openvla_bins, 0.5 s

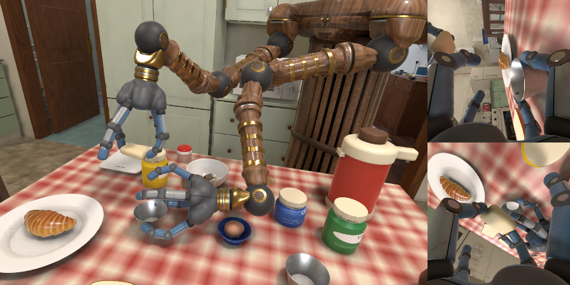R -209 14 650, -20 96 18, 92 24 -30, 70, tips 0 -45 179, 116 0 176, 0 45 179, -116 0 176. L -167 152 641, -100 2 9, 9 37 93, 111, tips 0 70 179, 61 0 178, 0 -61 178, -67 -2 179. Camera 493, 6 -91 -40

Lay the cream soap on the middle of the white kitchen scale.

94 97 202 125 195 146 72 128 128 128 128 128 128 128 128 128 128 128 128 128 128 128 128 128 128 141 128 128 128 128 128 128 128 128 128 128 128 128
